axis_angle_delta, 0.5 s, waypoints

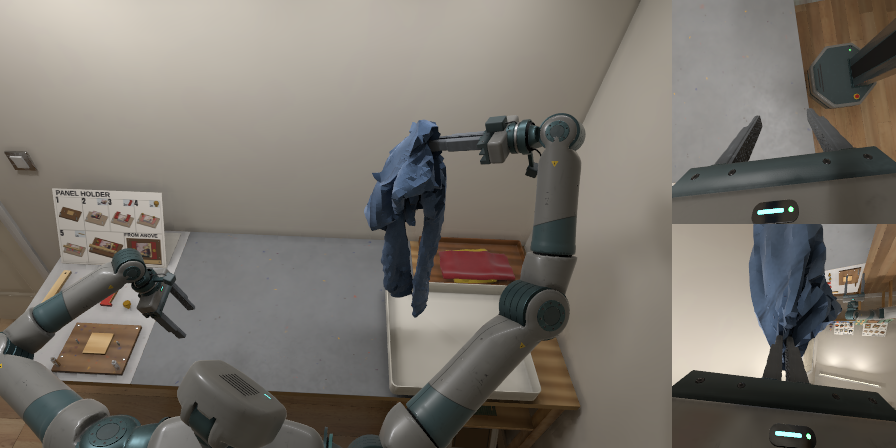R 671 -365 785, 43 80 -42, -88 48 1, 6. L 510 290 245, 1 -34 -94, -100 -1 0, 84. Base. Camera -176 -174 1349, 71 3 -70, 6 -100 2

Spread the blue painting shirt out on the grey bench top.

right position: 1.9 13.5 1.9; rotation: 0.82 -0.57 -0.02 6.1; gripper: 0.0
left position: 0.0 0.0 0.0
base: 0.0 0.0 0.0
